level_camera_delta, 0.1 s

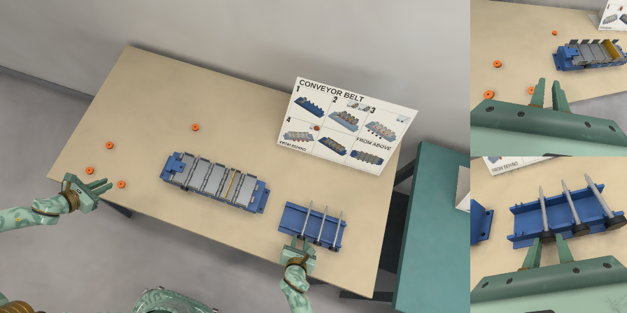R 230 1191 158, 27 64 72, 94 -1 -34, 29. L -435 1042 324, 50 64 59, 76 0 -65, 15. Base. Camera 1219, 0 93 38, 100 0 0

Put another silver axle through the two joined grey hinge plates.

R498475497500500500490 L500500500 B500500500
